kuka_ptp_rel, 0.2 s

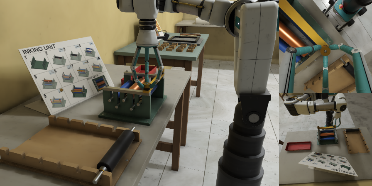R joints 105 27 -92 116 -81 89 165, 376 5 154, 0 0 -100, -25 97 0, 26, tips 0 -20 200, 16 9 200, -17 10 200. Torso joints 281. Camera 179 836 457, 24 -90 -37, -97 -26 0

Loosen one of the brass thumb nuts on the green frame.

GRIP(8.8)
SET_thumb({thumb_x 0.0, thumb_y 10.9, thumb_z -3.6})
SET_index({index_x -13.9, index_y -8.2, index_z -6.0})
SET_middle({middle_x 16.6, middle_y -10.0, middle_z -6.3})
